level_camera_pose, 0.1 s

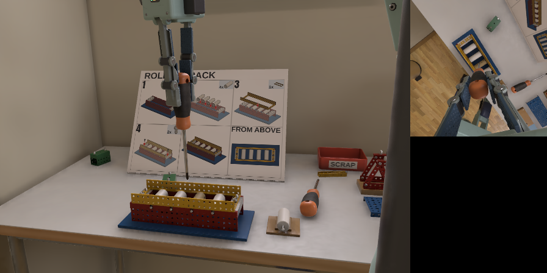R -47 87 639, 2 100 5, 54 -5 84, 31. Base. Camera 347, -1 26 97, 100 3 0
R488522410502600505554495584031 B500500500

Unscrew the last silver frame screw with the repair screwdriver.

R485522411501600505583496556022
